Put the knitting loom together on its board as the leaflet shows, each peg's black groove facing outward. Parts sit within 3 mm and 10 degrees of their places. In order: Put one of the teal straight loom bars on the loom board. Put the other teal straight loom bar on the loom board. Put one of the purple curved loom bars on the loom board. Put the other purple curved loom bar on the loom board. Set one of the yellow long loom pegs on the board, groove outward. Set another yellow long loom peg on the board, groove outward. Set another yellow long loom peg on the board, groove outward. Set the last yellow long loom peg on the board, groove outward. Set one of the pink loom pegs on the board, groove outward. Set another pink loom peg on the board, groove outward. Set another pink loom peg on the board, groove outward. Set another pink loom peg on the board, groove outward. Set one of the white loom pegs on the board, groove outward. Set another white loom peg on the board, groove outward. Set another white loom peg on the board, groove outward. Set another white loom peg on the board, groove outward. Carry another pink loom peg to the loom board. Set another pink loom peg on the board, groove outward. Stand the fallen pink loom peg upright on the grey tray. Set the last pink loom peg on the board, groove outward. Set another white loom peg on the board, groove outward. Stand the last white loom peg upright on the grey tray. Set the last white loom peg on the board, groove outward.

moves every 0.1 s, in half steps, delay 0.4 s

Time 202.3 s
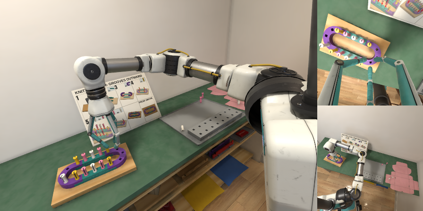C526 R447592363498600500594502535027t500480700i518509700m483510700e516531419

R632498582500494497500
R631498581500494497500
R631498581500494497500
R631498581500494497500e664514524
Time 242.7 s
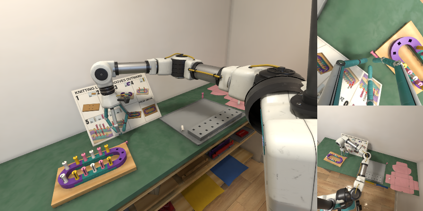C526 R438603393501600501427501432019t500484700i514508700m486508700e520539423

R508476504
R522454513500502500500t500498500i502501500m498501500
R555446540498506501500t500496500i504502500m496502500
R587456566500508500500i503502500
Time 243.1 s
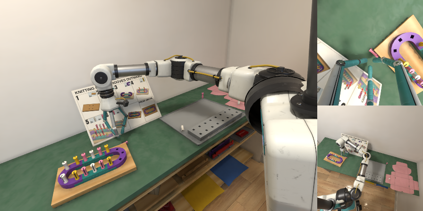C526 R437604393500600501427501432019t500484700i514508700m486508700e520540423

R610474588500512500500m498501500
R621486594500512500500e624500558
R625494596500514500500e632504551
R625496596499512498500e635506543
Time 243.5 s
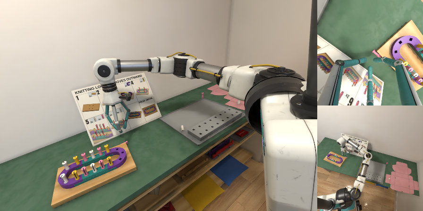C526 R444597399499600501425500434026t500480700i517510700m483509700e528537428

R622498596499512498500
R622498596500512497500
R622496596502514499500
R622496596502514499500
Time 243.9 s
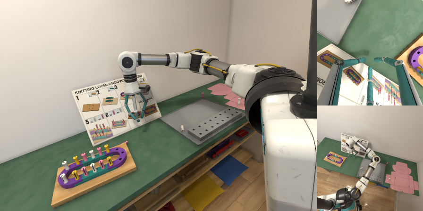C526 R465596416498600501420499440027t500480700i517510700m483510700e552537437

R624496597500514500500
R624498597499512498500
R624496597500512497500
R622496596502512499500
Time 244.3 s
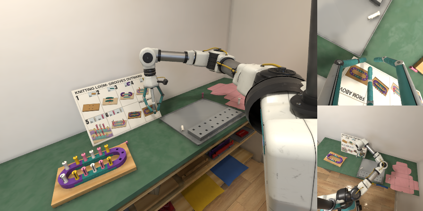C526 R487596433499600501416499446027t500480700i517510700m483510700e575539441

R622496596502514499500
R624498595500514500500
R622496596502514499500
R624498597502514499500
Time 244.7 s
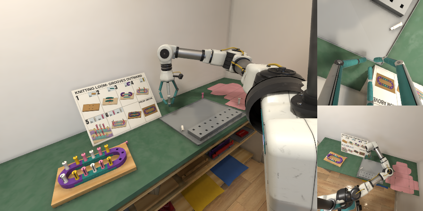C526 R508596450499600501412500453027t500480700i517510700m483510700e596542439

R622496596502512499500
R622496596500512500500
R622496596502512499500
R622498596502514499500
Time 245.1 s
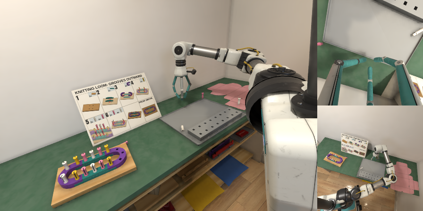C526 R530596467499600501408499460027t500480700i517510700m483510700e611543434

R621500594502514499500
R615506587502512499500
R587520566502508499500
R556532542502506499500
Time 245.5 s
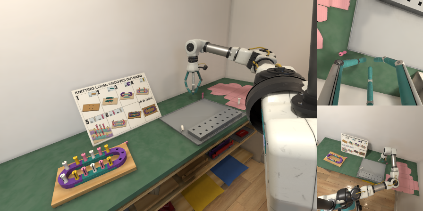C526 R551596485499600501405499467027t500480700i517510700m483510700e620544430

R525526518
R509512505
hold
hold
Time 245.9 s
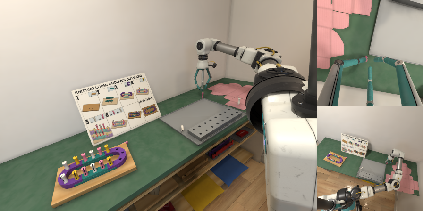C526 R567599498499600500404499473027t500480700i517510700m483510700e623544428

hold
R496512501
R491526505
R491536505
R494534502t500504500i497498500m503499500
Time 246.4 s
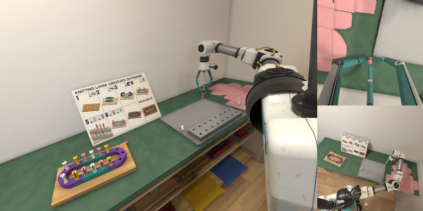C526 R569601499499600501403500474027t500480700i517510700m483510700e624544428

R499524498t500506500i493495500m508496500
Rt500506500i496497500m505497500
R502504496t500506500i495497500m505497500
Rt500503499i497499499m503498499
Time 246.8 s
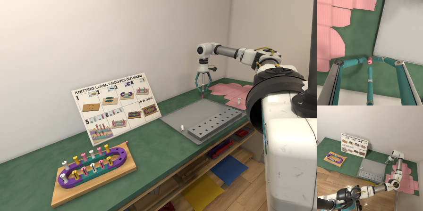C526 R567606500500600501403500474027t500480700i517510700m483510700e623544428

R502500496t500507498i491495497m509495497
Rt500502499i498499499m502499499
Rt500506499i494497498m506497498
R500498497t500509497i489494496m511494496
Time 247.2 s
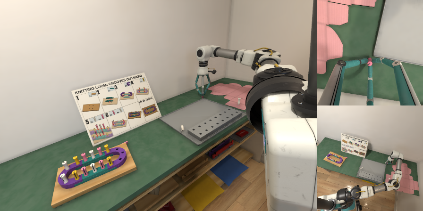C526 R567608500500600501403500474011t500488700i511506700m490506700e623544428

Rt500510497i488493495m512493495
hold
Rt500508497
R500494497500498500500
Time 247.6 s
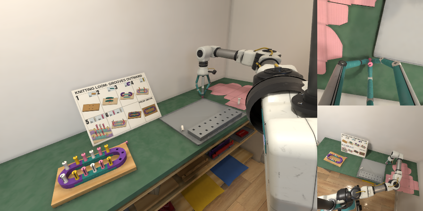C526 R567609500499600501403500474008t500490699i509506699m491506699e623544428

R498472494
R488446486500494500500
R460428458500484500500
R428428430500472500500
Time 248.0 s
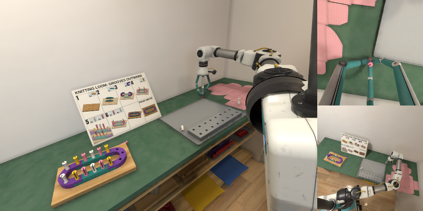C526 R567609500500600501404500474007t500491699i509505699m491505699e623544428

R403446406500462497500
R390466394500458497500
R383480389499454498500
R382486388497454500500
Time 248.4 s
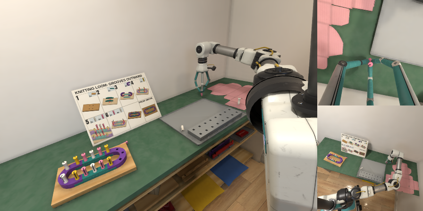C526 R562599494499600501406500466007t500491699i509505699m491505699e622544429

R382488388497454500500
R382490388497454500500m513495495
R384490386497454500500e429498528
R384490386497454500500
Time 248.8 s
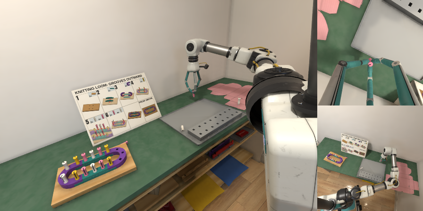C526 R542595476501600501418501442007t500491699i509505699m491505699e617544432

R385488388497454500500
R384490386497454500500i487495495
R383490389497454500500
R382490388498454501500
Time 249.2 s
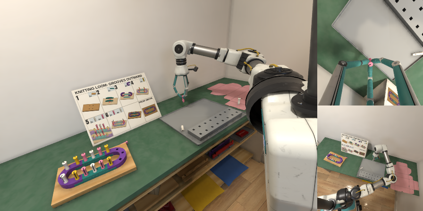C526 R524594460501600500435501424007t500491699i510505699m491505699e608544435

R382490388498454501500e379494508
R384490386498454501500e375492501
R385490388498454501500e371490493
R383490389498454501500e367492484
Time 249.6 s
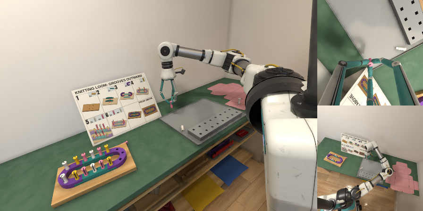C526 R503592441502600500458500409007t500491698i509505699m491505699e590543440

R383490389497454500500e367480476
R382490388497454500500t500507498m514496495e367472466
R384488386498454501500e370474457
R385490388498454501500e370482448
